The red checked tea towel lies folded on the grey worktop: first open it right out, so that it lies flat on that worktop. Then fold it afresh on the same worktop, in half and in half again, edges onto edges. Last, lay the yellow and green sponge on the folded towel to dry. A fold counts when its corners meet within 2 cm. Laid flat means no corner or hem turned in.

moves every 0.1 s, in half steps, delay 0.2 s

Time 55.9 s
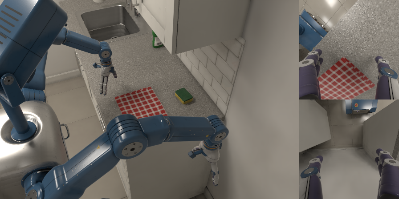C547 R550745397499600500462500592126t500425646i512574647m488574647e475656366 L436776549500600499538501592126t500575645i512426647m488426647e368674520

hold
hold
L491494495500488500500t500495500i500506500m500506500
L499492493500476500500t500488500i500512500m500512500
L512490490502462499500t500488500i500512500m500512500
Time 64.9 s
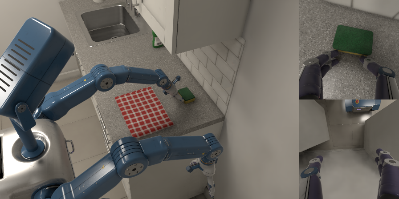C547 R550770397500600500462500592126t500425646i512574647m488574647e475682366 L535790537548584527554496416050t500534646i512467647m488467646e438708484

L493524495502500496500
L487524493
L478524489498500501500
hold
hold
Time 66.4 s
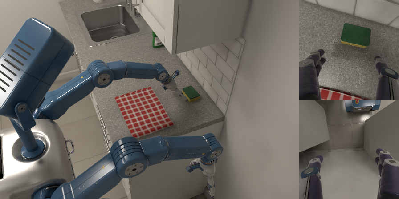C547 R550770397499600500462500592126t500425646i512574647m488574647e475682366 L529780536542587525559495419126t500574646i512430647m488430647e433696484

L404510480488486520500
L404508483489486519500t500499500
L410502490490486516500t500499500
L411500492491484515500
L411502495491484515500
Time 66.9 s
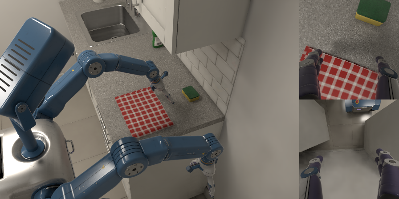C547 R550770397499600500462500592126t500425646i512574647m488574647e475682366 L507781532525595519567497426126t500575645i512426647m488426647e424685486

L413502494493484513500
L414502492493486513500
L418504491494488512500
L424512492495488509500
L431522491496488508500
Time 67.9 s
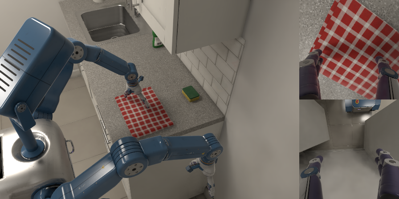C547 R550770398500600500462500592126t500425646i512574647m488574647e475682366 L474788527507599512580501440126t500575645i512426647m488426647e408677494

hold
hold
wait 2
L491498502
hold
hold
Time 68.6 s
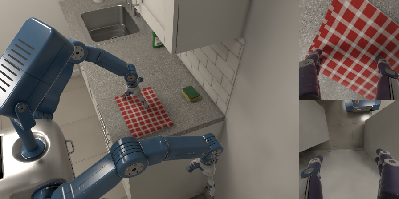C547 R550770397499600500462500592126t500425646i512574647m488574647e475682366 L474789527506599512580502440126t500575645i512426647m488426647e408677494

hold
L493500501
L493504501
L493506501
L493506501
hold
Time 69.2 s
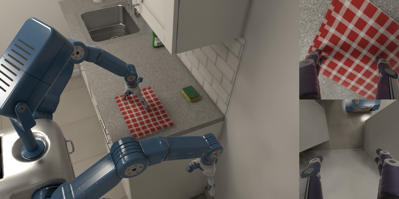C547 R550770397500600500462500592126t500425646i512574647m488574647e475682366 L473790528506599512580502440126t500575645i512426647m488426647e409678495

hold
hold
L492500499
L493502501
L493502503
L493498508
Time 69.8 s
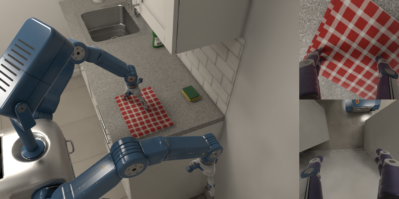C547 R550770397500600500462500592126t500425646i512574647m488574647e475682366 L473791527506599512580502440126t500575645i512426647m488426647e409678495

L491498515
L492498522502500499500
L493498523
L493498523503500500500
L493498523503498500500
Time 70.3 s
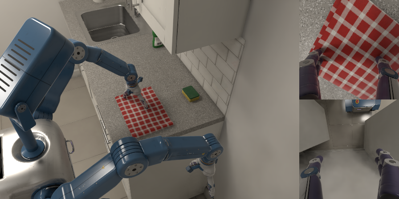C547 R550770397500600500462500592126t500425646i512574647m488574647e475682366 L474791531507599512580501440126t500575645i512426647m488426647e408680497

L492498522504498499500
L491498515
hold
hold
L492498499500500500500
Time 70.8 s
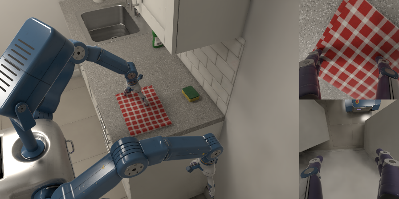C547 R550770397500600500462500592126t500425646i512574647m488574647e475682366 L474791536508599514580502441126t500575645i512426647m488426647e408681499

hold
hold
L493500501
L493502501
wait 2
L492500506
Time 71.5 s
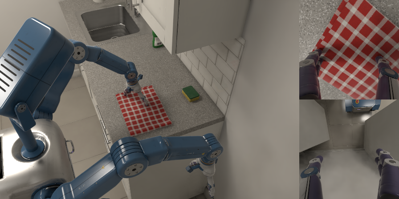C547 R550770397500600500462500592126t500425646i512574647m488574647e475682366 L474791536508599514580502440126t500575645i512426647m488426647e408681499

L491500515503498500500
L492500522
L491500530504498499500m500501500
L492500535
L493500539504496499500
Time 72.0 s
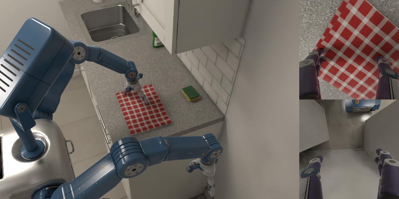C547 R550770397500600500462500592126t500425646i512574647m488574647e475682366 L474791539508599515581503441126t500575645i512426647m488426647e408683500

L491500540506496498500t500499501
L491500540
L491498540506498498500
L493500539506496498500m500499500
L491500540506496498500
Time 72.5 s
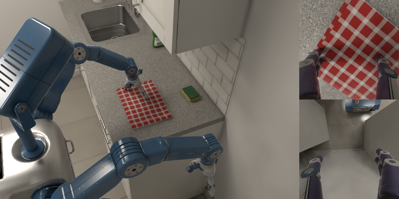C547 R550770397500600500462500592126t500425646i512574647m488574647e475682366 L474791549510598518582503442126t500576645i512426647m488427647e407686503

L490498539506496498500t500498501
L490500536506498498500
L492500532506498498500
L492500519m500499499
hold
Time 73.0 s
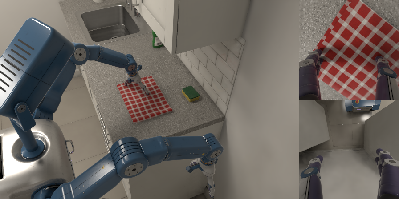C547 R550770397500600500462500592126t500425646i512574647m488574647e475682366 L474791559512597522583503444126t500575646i512426647m488426647e406689506

hold
hold
L488498507
L485498517503498500500t500498500
L481498528m500500501
L479498535503498500500
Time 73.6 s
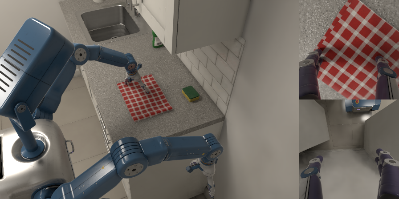C547 R550770397500600500462500592126t500425646i512574647m488574647e475682366 L473791561512597523583503444126t500575646i512426647m488426646e406690507

L476498537t500499500
L476498537503498500500
L476498537m500501500
L477498539504498499500
L478498536
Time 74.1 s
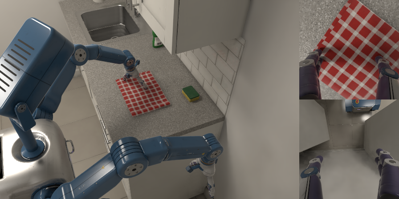C547 R550770397500600500462500592126t500425646i512574647m488574647e475682366 L470791571513596524583503445126t500574645i512426647m488426647e404694510

L476498534
L478498530502496499500t500500501
L482500522
L485498510
hold
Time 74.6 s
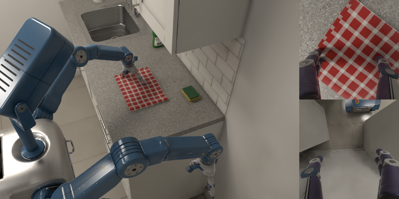C547 R550770397500600500462500592126t500425646i512574647m488574647e475682366 L468791579513596525584503446126t500575646i512426647m488426647e404698512

Lt500499500
hold
L490498498501500502500
L490492498
L489486499501502502500
L488482502501506502500m500499500
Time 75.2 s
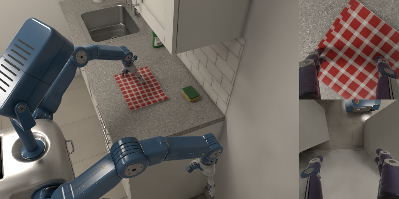C547 R550770397500600500462500592126t500425646i512574647m488574647e475682366 L468791580513596526584503445126t500575646i512426647m488426647e404698512

L486482501503510503500
L487486500
L487492497501502502500t500501500
Lm500501500
hold
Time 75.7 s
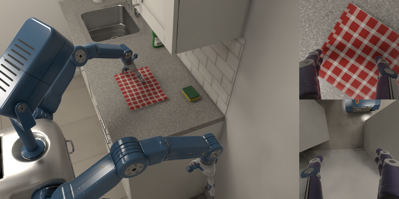C547 R550770397500600500462500592126t500425646i512574647m488574647e475682366 L467788581514596526580505440126t500575646i512426647m488425647e403697512

Lt500494500i500506500m500506500
L484496500500506503500t500487500i500512500m500512500
L483496504498516504500i500511500m500511500
L478496508495528507500t500491499i500510499m500511499
L476496509495534507500t500493499i500511499m500511499
L475496510495536507500t500494500i500511500m500511500
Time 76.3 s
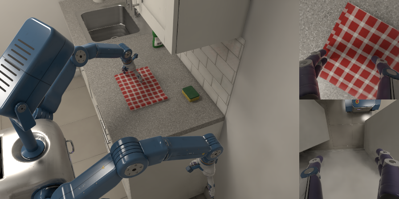C547 R550770397500600500462500592126t500425646i512574647m488574647e475682366 L466788582514596522573505432107t500563646i512439647m488439647e403699513

L473496509497532505500t500494500i500512500m500512500
L475494504497530505500t500494500i500513500m500513500
L477496503497528505500t500493500i500512500m500512500
L480496504498524504500t500492500i500512500m500512500
L480496501497520503500t500491500i500511500m500506500
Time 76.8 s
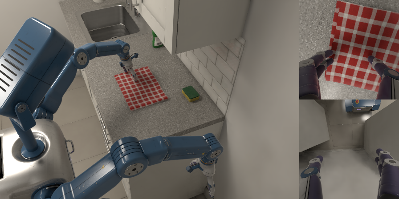C547 R550770397500600500462500592126t500425646i512574647m488574647e475682366 L463788585515598514549505413080t500553646i512456646m488457646e403704515

L480496498498516501500t500491500i500505500m500505500
L481496495498512501500t500491500i500504500m500504500
L481496495t500491500m500504500
L482498494501504502500t500498500i500503500m500502500
L484502493t500491499i500509499m500509499
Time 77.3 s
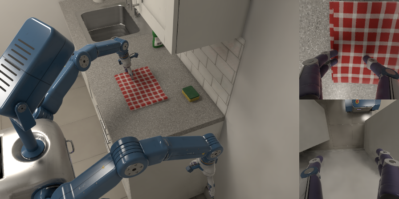C547 R550770397500600500462500592126t500425646i512574647m488574647e475682366 L462788587516598510536504407058t500541646i512466647m488465647e404708515

L485506491t500497500i500502500m500502500
L485508491500498500500t500488498i500507499m500508499
L487506490t500499500i500496500m500497500
L487502490
hold
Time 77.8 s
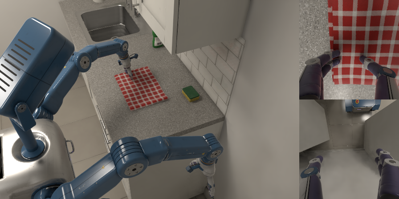C547 R550770397500600500462500592126t500425646i512574647m488574647e475682366 L462790587515598509535504406042t500531645i512472646m488472646e404709516

hold
Lm500497501
hold
L485498491
L485500491
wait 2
Lt500495500i500504500m500504500
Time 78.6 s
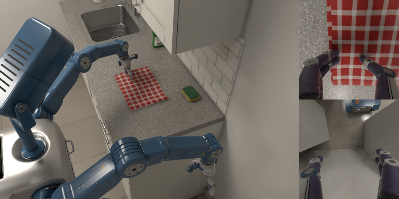C547 R550770397500600500462500592126t500425646i512574647m488574647e475682366 L462791587516598510535504406050t500534645i512467646m488467647e404709516

Lm500505500
hold
Lt500496500i500504500m500505500
Lt500498500i500501500m500502500
Lt500494499i500504500m500504499
Li500504500m500505499
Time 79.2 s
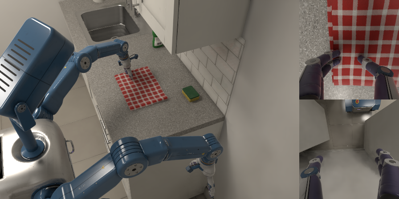C547 R550770397500600500462500592126t500425646i512574647m488574647e475682366 L462791587515598510535504406040t500528645i512472646m488471647e404709516

Lt500495499
Lt500496500i500503500m500504500
Lt500503501i500499500m500500501
hold
L487498490505498503500
L487498490509498505500m500499501
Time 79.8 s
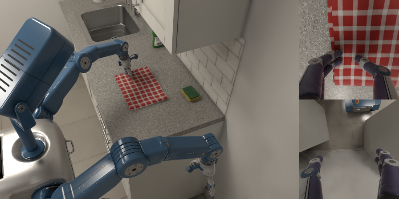C547 R550770397500600500462500592126t500425646i512574647m488574647e475682366 L462791587515598510535504406032t500524645i512476646m488475646e405709516

Lt500501500
hold
L487498493501498502500t500502500
hold
hold
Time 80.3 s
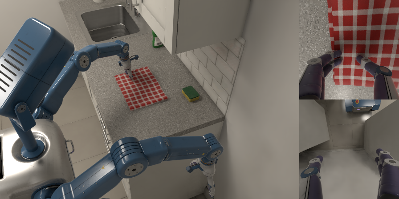C547 R550770397500600500462500592126t500425646i512574647m488574647e475682366 L462791587513598514535508407035t500526645i512474646m488474647e404707515

L487498493
Lt500497500i500504500m500505500
Lt500496501
Lm500506500
Lt500496500i500504500
Li500501500m500503499
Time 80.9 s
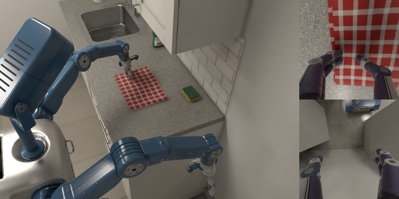C547 R550770397500600500462500592126t500425646i512574647m488574647e475682366 L462791587513598514535509407030t500524646i512477646m488477647e404707515

Lt500494498i500504499m500505498
Lt500494498i500504499m500506498
hold
hold
hold
Lt500498500i500501500m500503500
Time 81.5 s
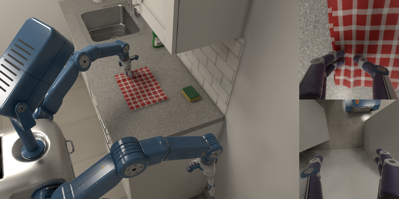C547 R550770397500600500462500592126t500425646i512574647m488574647e475682366 L462791587513598514535509407019t500518644i512482645m488482646e404707515

hold
Li500501500m500503500
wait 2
Lt500500501i500500501m500502500
Lt500498499i500501500m500504499
Lt500496499i500502500m500505499
Li500503499
Lt500496499
Lm500505499
hold
Lt500498500i500501500
hold
Li500501500
Lt500498499i500501500m500505498
Li500501500
L487496493t500494498i500504499m500508497
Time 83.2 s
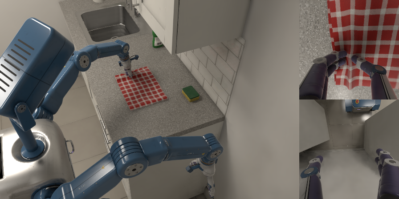C547 R550770397500600500462500592126t500425646i512574647m488574647e475682366 L462791587513598514535509407010t500513643i512487645m488485646e404707515

L487490493t500490496i500508497m500512496
L488484492t500490496
L488480492t500492497i500506498m500508498
L487480490t500493498i500505499m500507498
L487480490t500494498
L487482490t500494498i500504500m500507498
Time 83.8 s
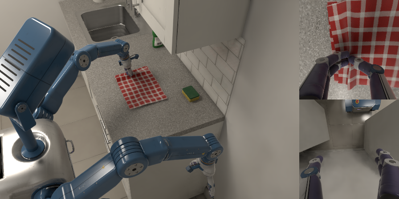C547 R550770397499600500462500592126t500425646i512574647m488574647e475682366 L462788587513598514535509407000t500506641i512494642m488493644e404705515

L488482492t500493497i500504499m500508497
L487484493
L487488493t500493497i500504499m500509497
hold
Lt500493497
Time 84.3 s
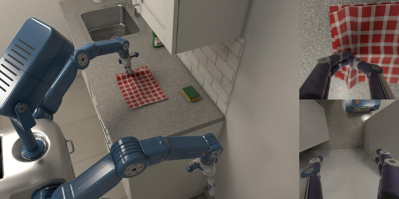C547 R550770397499600500462500592126t500425646i512574647m488574647e475682366 L462785586513598514535509407000t500504641i512497643m488493645e403703514

Lt500492497i500503499
Lm500510496
Li500504498
L488498492t500491496m500511496
hold
hold
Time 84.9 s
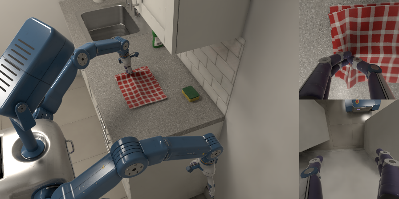C547 R550770397500600500462500592126t500425646i512574647m488574647e475682366 L462785586513598514535509407000t500504642i512498643m488493646e403703514

Li500504498m500512495
hold
Li500505498
L487494493
L488484489499498498500
L490470485498498494500t500490495
L492454478495498491500
L495442471494498489500
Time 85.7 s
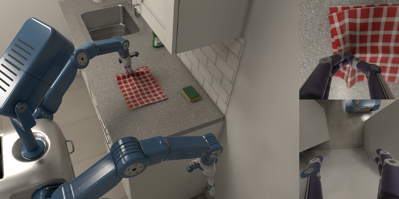C547 R550770397499600500462500592126t500425646i512574647m488574647e475682366 L463783585515598513535507407000t500504643i512499643m488493646e402702514

L498438466496498488500
L498438463498498488500
L501442463500498490500
L504444461501498492500
L506446457502496493500
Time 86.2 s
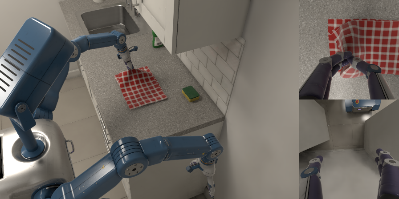C547 R550770397499600500462500592126t500425646i512574647m488574647e475682366 L466768578525596511536501407000t500504643i512499643m488493646e393691513

L509446454502496493500
L511450453502498493500
L511454453502498493500
L512456452501498494500
L511458453501498494500
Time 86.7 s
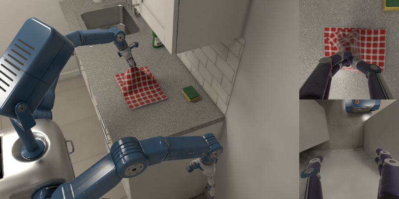C547 R550770397499600500462500592126t500425646i512574647m488574647e475682366 L471756567531594513537501407000t500504643i512499643m488493646e386681508

L504472466
L495486484
hold
hold
hold
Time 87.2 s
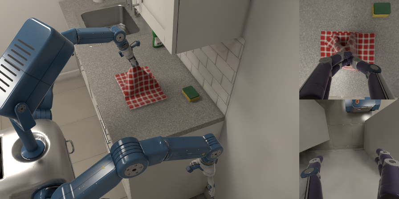C547 R550770397499600500462500592126t500425646i512574647m488574647e475682366 L474750560533593514538501407000t500504643i512499643m488493646e385677505

hold
hold
L490498498
hold
hold
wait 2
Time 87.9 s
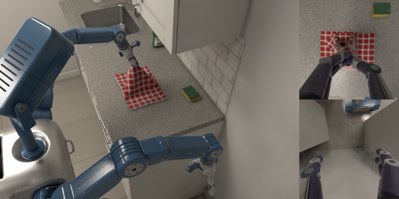C547 R550770397500600500462500592126t500425646i512574647m488574647e475682366 L474750561534593514537500407000t500504643i512499643m488493646e385677505

L496488488502498499500
L502478478500498497500
L513466462502498496500
L518462449502498493500
L523460446502498493500
L524464447501498494500
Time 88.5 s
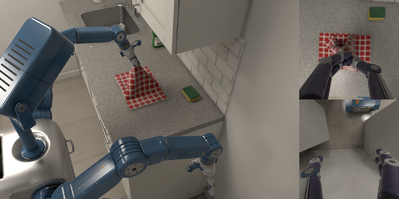C547 R550770397500600500462500592126t500425646i512574647m488574647e475682366 L478745554536592515538500408000t500504643i512499643m488493646e384672501

L527468447501500494500
L528474446502500493500
L532478444
L534480444502500496500
L537484444501500494500
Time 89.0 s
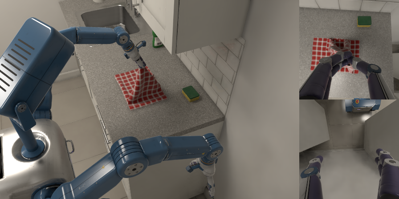C547 R550770397500600500462500592126t500425646i512574647m488574647e475682366 L487737541541590517539500408000t500504643i512499643m488493646e388665492

L539488443502500493500
L540490445
L538492446500500497500
L540494445499500496500
L538498446
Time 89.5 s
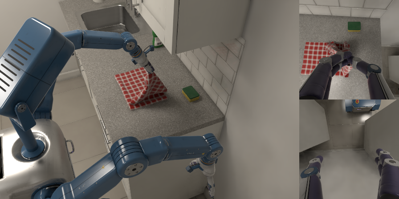C547 R550770397500600500462500592126t500425646i512574647m488574647e475682366 L498734527543588519539501408000t500504643i512499643m488493646e397661480

L538506446
L540514447497500500500
L540522447496502501500
L538526446496502501500
L536530445496502501500
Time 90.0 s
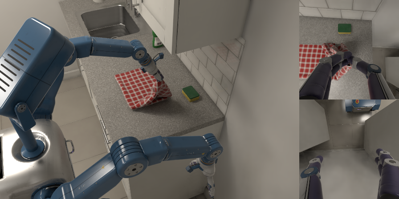C547 R550770397500600500462500592126t500425646i512574647m488574647e475682366 L509737513544588518539499408000t500504643i512499643m488493646e408661469

L530532445496500501500
L524534444496502501500
L520534445494502502500
L520538445493502503500
L520540448493502503500
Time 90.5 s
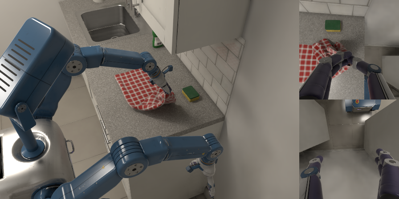C547 R550770397500600500462500592126t500425646i512574647m488574647e475682366 L518746499542590514538497408000t500504643i512499643m488493646e418665460

L518546449491502505500
L517548451491502505500
L511548453491502505500
L507548451491502505500
L501548450489502506500
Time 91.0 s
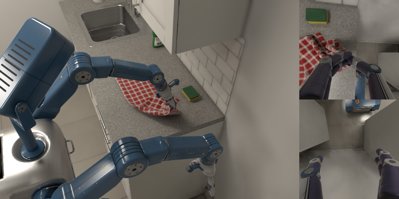C547 R550770397500600500462500592126t500425646i512574647m488574647e475682366 L523758487538592508537492408000t500504643i512499643m488493646e426671455

L491550448491502508500
L483550450491502508500
L477550449491502508500
L477548449491502508500
L477548449489502509500
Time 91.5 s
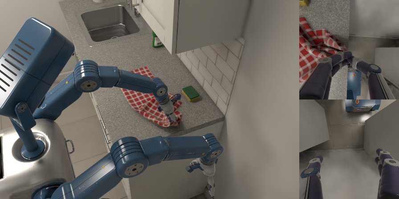C547 R550770397500600500462500592126t500425646i512574647m488574647e475682366 L522772475531595500537488408000t500504643i512499643m488493646e431676450

L476548448489504509500
L479538455491502508500
L483522470494502505500
hold
L493498495
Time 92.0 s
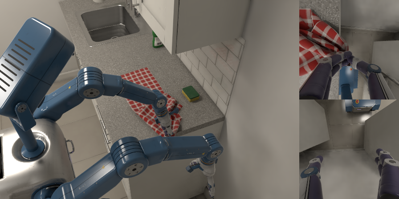C547 R550770397499600500462500592126t500425646i512574647m488574647e475682366 L517782464525597493537484408000t500504643i512499643m488493646e434679445

hold
Lt500491495
L496500495t500499498i500497500m500504497
L495500497t500514502i500484503m500490500
L495502497t500524503i500474504m500480501
L493502498t500524503i500478503m500478501
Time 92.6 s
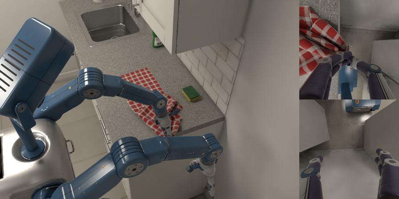C547 R550770397499600500462500592126t500425646i512574647m488574647e475682366 L517783464524597493537484408000t500504642i512497643m488493646e435679445

L495502497i500485501m500485501
L495502497
Lm500498500
L495498497
hold
